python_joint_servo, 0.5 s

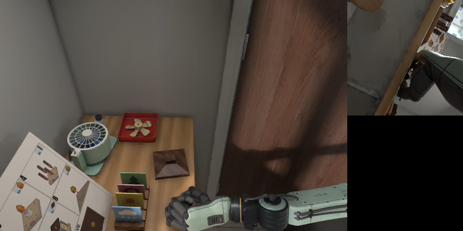R joints -10 8 79 -68 -20 -12, 747 5 762, 68 -70 -22, 72 69 0, 17, tips 22 31 129, 23 81 131, 8 53 87, -13 49 78. Torso joints 570. Base. Camera 735 410 1426, 3 -76 -65, -100 -4 0
arm.servo_j([-0.180, 0.141, 1.378, -1.185, -0.347, -0.210])
arm.gripper.move(0.017)
arm.move_thumb(0.022, 0.031, 0.129)
arm.move_index(0.023, 0.081, 0.131)
arm.move_middle(0.008, 0.053, 0.087)
arm.move_ring(-0.013, 0.049, 0.078)
torso.move(0.570)
base.move(0.000, 0.000, 0.000)

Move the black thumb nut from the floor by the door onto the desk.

arm.servo_j([-0.172, 0.142, 1.408, -1.016, -0.362, -0.355])
arm.gripper.move(0.020)
arm.move_thumb(0.022, 0.029, 0.129)
arm.move_index(0.022, 0.083, 0.131)
arm.move_middle(0.008, 0.052, 0.089)
arm.move_ring(-0.013, 0.048, 0.079)
